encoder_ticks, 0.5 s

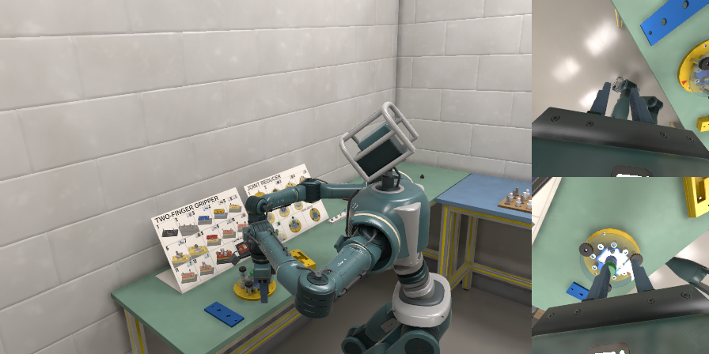R joints 88 -6 -82 68 -96 98 129, 458 105 114, 1 -1 -100, -82 -57 0, 38. L joints 119 83 -109 128 98 -95 -114, 328 340 137, 1 0 -100, 36 -93 0, 34. Torso joints 318. Base. Camera -166 1295 861, 42 -85 -31, -91 -42 -6
3050,1974,1119,2821,961,3158,3515,38,3402,2997,804,3507,3163,963,746,34,318,0,0,2048

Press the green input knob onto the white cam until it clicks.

3065,2228,1122,3152,1027,3174,3597,38,3403,2997,805,3506,3165,961,746,34,317,0,0,2048
